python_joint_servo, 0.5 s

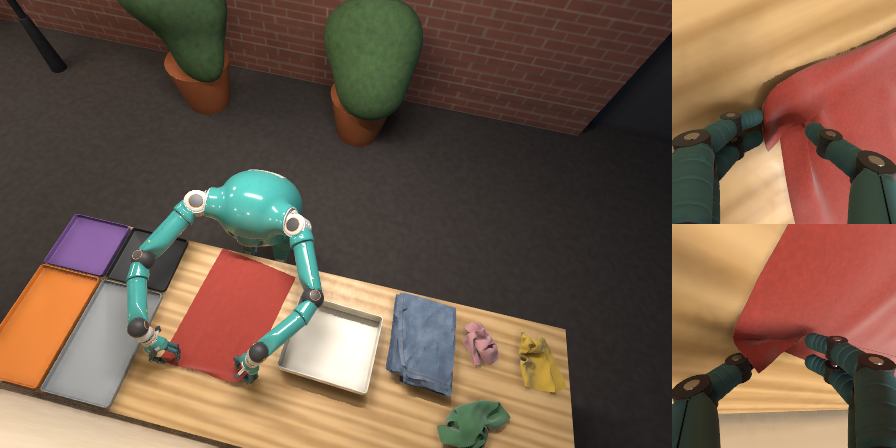R joints 106 49 -58 58 -91 73 90, 728 -142 829, 26 33 -91, -52 84 16, 40, tips 0 -29 146, 12 28 146, -12 28 146. L joints 101 54 -52 67 -94 76 -87, 707 170 836, 26 -33 -91, -52 -84 16, 40, tips 0 29 145, 12 -28 146, -12 -28 146. Torso joints 340. Base. Camera 832 508 2483, -48 -7 -87, -23 97 5
right.servo_j([1.845, 0.854, -1.020, 1.015, -1.588, 1.272, 1.579])
right.gripper.move(0.040)
right.move_thumb(0.000, -0.029, 0.146)
right.move_index(0.012, 0.028, 0.146)
right.move_middle(-0.012, 0.028, 0.146)
left.servo_j([1.762, 0.948, -0.913, 1.171, -1.633, 1.327, -1.519])
left.gripper.move(0.040)
left.move_thumb(0.000, 0.029, 0.145)
left.move_index(0.012, -0.028, 0.146)
left.move_middle(-0.012, -0.028, 0.146)
torso.move(0.340)
base.move(0.000, 0.000, 0.000)

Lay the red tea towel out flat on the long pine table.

right.servo_j([1.902, 0.929, -1.013, 1.126, -1.589, 1.348, 1.582])
right.move_thumb(0.000, -0.030, 0.145)
right.move_index(0.012, 0.029, 0.146)
left.servo_j([1.796, 1.025, -0.896, 1.271, -1.623, 1.388, -1.445])
left.move_index(0.012, -0.028, 0.147)
